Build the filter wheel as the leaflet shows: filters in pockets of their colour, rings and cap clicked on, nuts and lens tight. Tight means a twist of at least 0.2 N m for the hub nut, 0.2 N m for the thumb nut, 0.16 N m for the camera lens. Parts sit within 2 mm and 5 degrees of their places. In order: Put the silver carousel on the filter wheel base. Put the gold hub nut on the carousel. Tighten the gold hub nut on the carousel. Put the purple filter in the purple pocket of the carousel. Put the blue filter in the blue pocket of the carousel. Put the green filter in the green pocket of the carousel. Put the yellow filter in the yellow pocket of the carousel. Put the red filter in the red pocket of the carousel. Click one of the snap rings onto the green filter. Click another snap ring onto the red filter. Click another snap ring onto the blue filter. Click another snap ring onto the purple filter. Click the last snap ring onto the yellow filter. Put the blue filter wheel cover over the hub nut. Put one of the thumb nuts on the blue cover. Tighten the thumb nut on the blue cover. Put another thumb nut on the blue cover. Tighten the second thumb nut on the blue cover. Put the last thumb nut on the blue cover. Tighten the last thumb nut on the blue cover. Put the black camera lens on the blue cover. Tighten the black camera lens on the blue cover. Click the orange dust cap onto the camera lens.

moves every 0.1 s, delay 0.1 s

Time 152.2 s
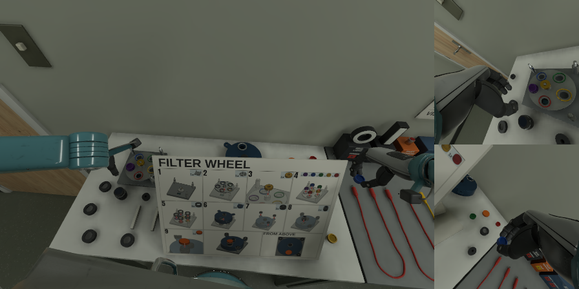C552 R597616312500600500490500599017t515531624i524563626m507563625e600601223 L421627326499600500572500431033t515477624i524429625m507429625e377554280 E510552

R518473519500521500500
R514480514500516500500t503513496
R509486508500510500500
R504493504500506500500
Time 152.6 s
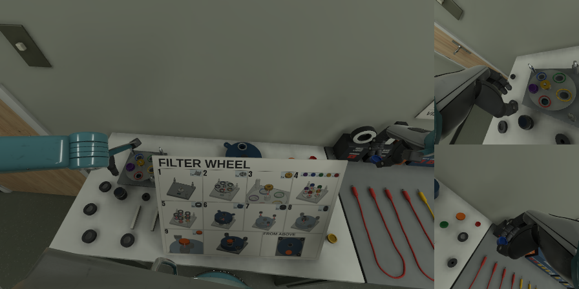C552 R604606319500600500518500598017t515531624i524563626m507563625e601598235 L421627326499600500572500431033t515477624i524429625m507429625e377554280 E510552

R501497502
hold
R500500500
hold
B500502501
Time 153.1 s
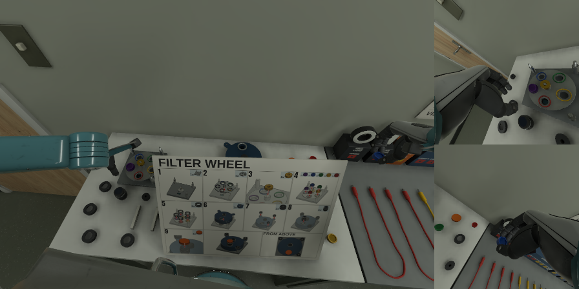C552 R605604319500600500521500598017t516531624i524563626m507563625e601597237 L421627326499600500572500431033t515477624i524429625m507429625e377554280 E510552

B499508503
B498517507
B497526511
B497534515
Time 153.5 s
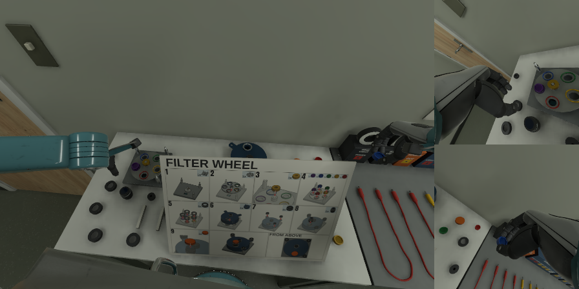C552 R605604320499600500521500598017t516531624i524563626m507563625e602597237 L421627326499600500572501431033t515477624i524429625m507429625e378554281 E510552

B496541518
B495548521
B494554523
B493558525
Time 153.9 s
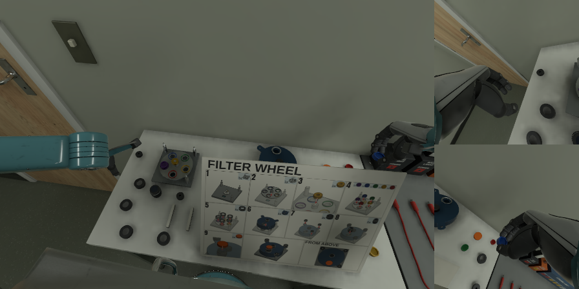C552 R605604319499600500521500598017t516531624i524563626m507563625e604597236 L421627326499600500572500431033t515477624i524429625m507429625e380554281 E510552

B493562527
B492565528
B492566529
B492567530
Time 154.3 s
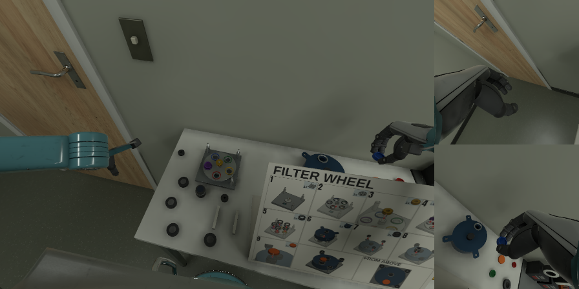C552 R605604319500600500521500598017t516531624i524563626m507563625e605597236 L421627326499600500572500431033t515477624i524429625m507429625e381554281 E510552

B492566529
B492564528
B493562527
B494558525
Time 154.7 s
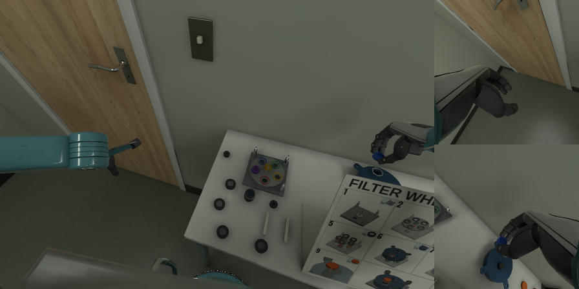C552 R605604319500600500521500598017t516531624i524563626m507563625e605597236 L421627326499600500572500431033t515477624i524429625m507429625e381554281 E510552

B494553523
B495546521
B496540518
B496533514
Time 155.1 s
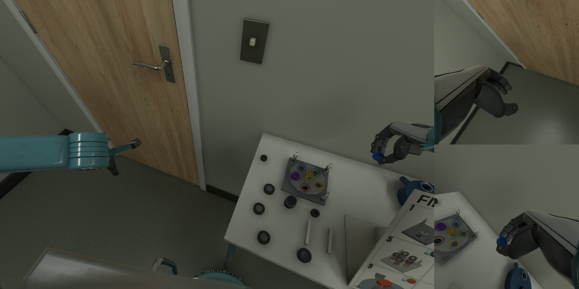C552 R605604319500600500521500598017t516531624i524563626m507563625e604597236 L421627326500600500572500431033t515477624i524429625m507429625e380554281 E510552

B497525510
B499516507
B500507503
hold
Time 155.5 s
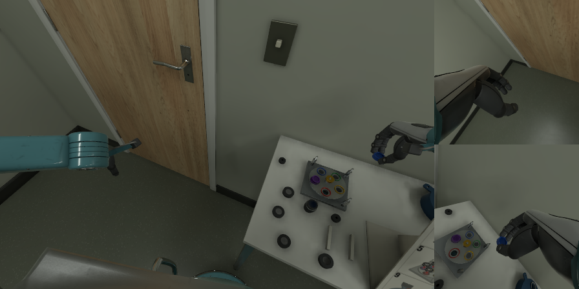C552 R605604319500600500521500598017t516531624i524563626m507563625e602597237 L421627326500600500572500431033t515477624i524429625m507429625e378554280 E510552

hold
hold
hold
hold
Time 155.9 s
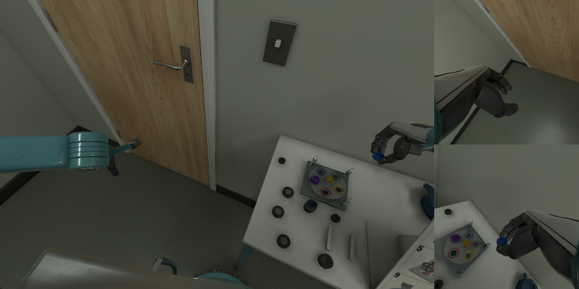C552 R605604319500600500521500598017t516531624i524563626m507563625e601597237 L421627326499600500572500431033t515477624i524429625m507429625e377554280 E510552

hold
R497508503500506500500
R492517507500512500500
R487528511500518500500
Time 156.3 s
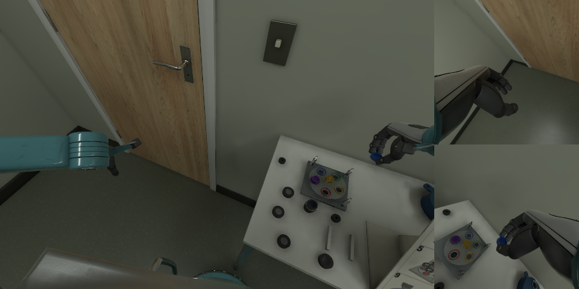C552 R604607320499600500527500596017t516531624i524563626m507563625e600598238 L421627326499600500572500431033t515477624i524429625m507429625e377554280 E510552

R485535514500523500500
R483538515500526499500
R482538515500527499500
R482539516500528499500
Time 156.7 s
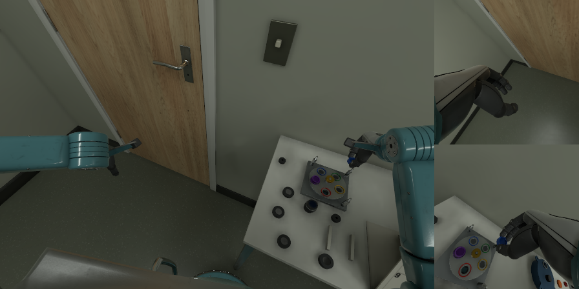C552 R598621326499600500558501582017t516531624i524563626m507563625e589604240 L421627326499600500572500431033t515477624i524429625m507429625e377554280 E510552

R482539516500527500500e471504516
R485534513500523500500e486498515
R489528510500518499500e496496513
R495521505500510499500e499497507
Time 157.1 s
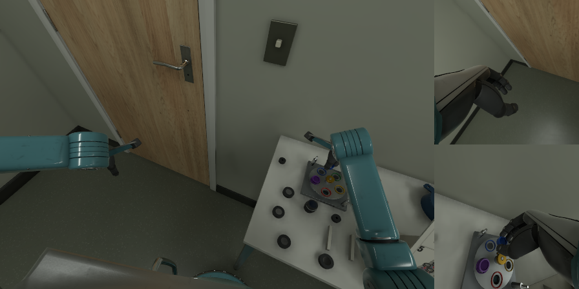C552 R591637332499600499583501556017t516531624i524563626m507563625e577606247 L421627326499600500572500431033t515477624i524429625m507429625e377554280 E510552

R498515501
R500508500
R500503500m499494497
hold
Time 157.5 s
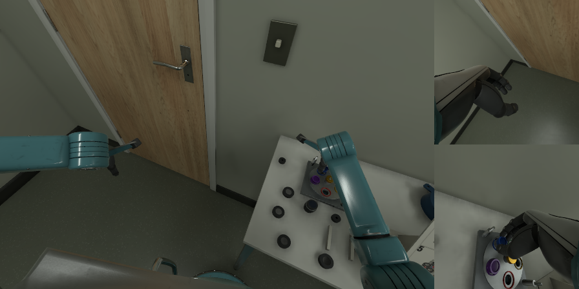C552 R590642333500600499586500551017t516531624i524563626m507563625e577605249 L421627326499600500572500431033t515477624i524429625m507429625e377554280 E510552

hold
R500501499
R499502499501500500500e504500498
R499504499e506499498
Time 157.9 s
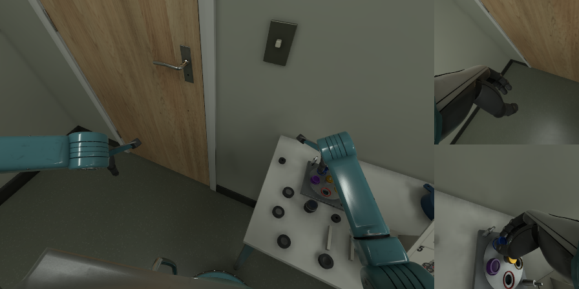C552 R590642333500600500586500551017t516530624i524563626m506562624e577605248 L421627326499600500572500431033t515477624i524429625m507429625e377554280 E510552

R500505499
R500505500
R500504500
R500503500t501513496m500496498
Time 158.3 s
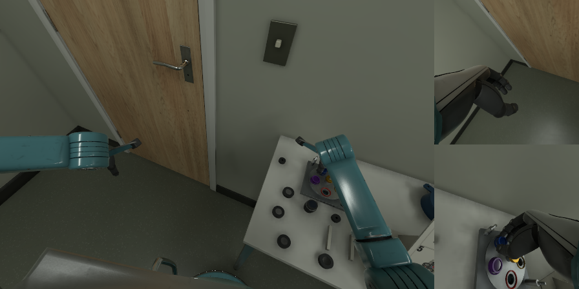C552 R590644333500600500586500551017t516530624i524563626m506562624e578605248 L421627326499600500572500431033t515477624i524429625m507429625e377554280 E510552

R500503500
R500503500
hold
hold
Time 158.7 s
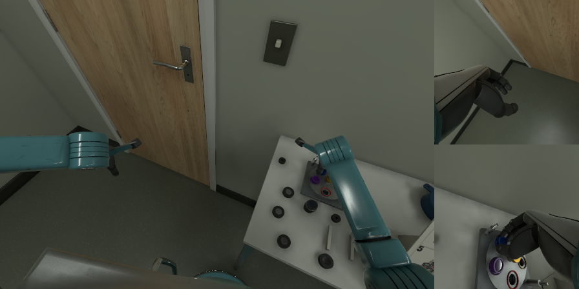C552 R590645333500600501586500551017t516530624i524563626m506562623e578605248 L421627326499600500572500431033t515477624i524429625m507429625e377554280 E510552

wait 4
R499502500
Rt501513496m501497499
R499498500
R500491500
R499483499500498500500
R497477496500495500500
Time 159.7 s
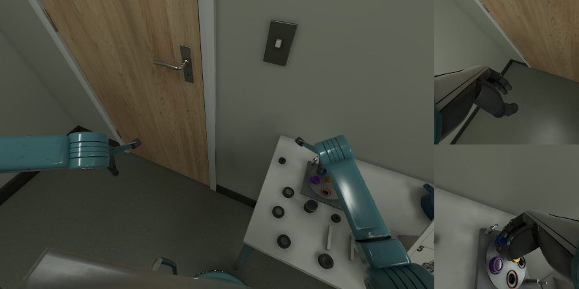C552 R590644333500600500586500551017t515530624i524563626m507563624e578605248 L421627326499600500572500431033t515477624i524429625m507429625e377554280 E510552

R492480491500488500500
R486487485500479500500
R483494483500476500500
R485498484499479500500
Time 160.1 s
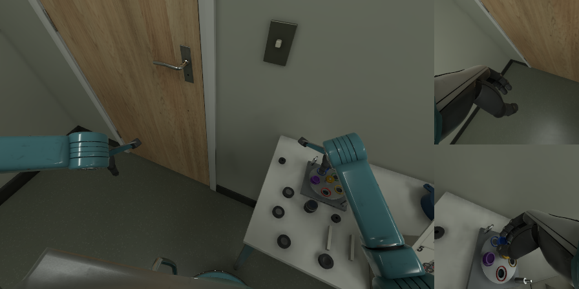C552 R586636329500600501575499566017t515530624i524563626m507563624e582606243 L421627326499600500572500431033t515477624i524429625m507429625e377554280 E510552

R490503490499486501500
R496508496500494501500
R500509499
R500505500500500500500
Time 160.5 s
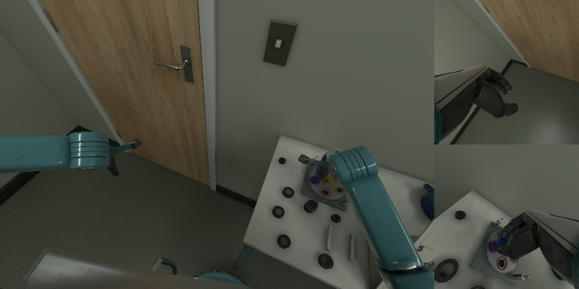C552 R582637325500600500560500580017t515530624i524563626m507563624e585606236 L421627326499600500572500431033t515477624i524429625m507429625e377554280 E510552

R500501500
hold
hold
R500503501
R500507502
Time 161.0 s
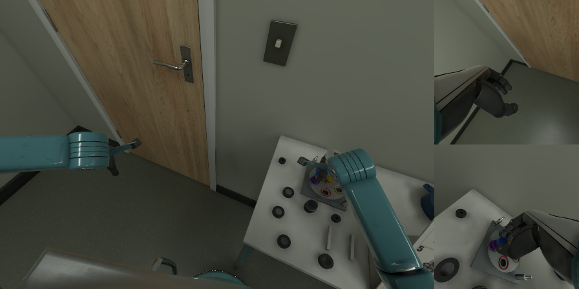C552 R582638325500600500560500580017t515530624i524563626m507563624e585607236 L421627326499600500572500431033t515477624i524429625m507429625e377554280 E510552

R500508502
R500507501
R500506500
R500505500
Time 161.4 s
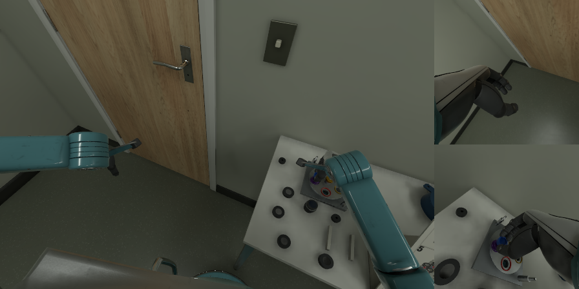C552 R582641325500600500560500580017t515530624i524563626m507563624e585607235 L421627326499600500572500431033t515477624i524429625m507429625e377554280 E510552

R500503499
R500502498
R500502498
R500502498
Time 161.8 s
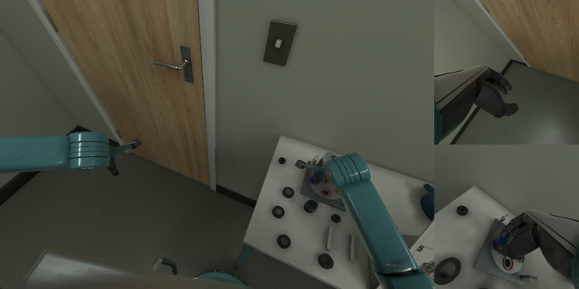C552 R582642325500600500560500580017t515530624i524563626m507563624e585607235 L421627326499600500572500431033t515477624i524429625m507429625e377554280 E510552

R500502498
hold
R500501499
R500502499
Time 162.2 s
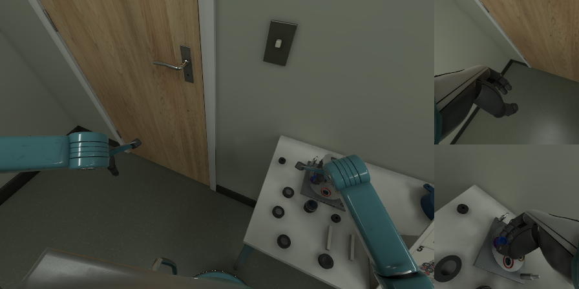C552 R582643324500600500560500580017t515530624i524563626m507563624e585607234 L421627326499600500572500431033t515477624i524429625m507429625e377554280 E510552

Ri498490497m500497500
hold
R500499500
R500496501e504498503
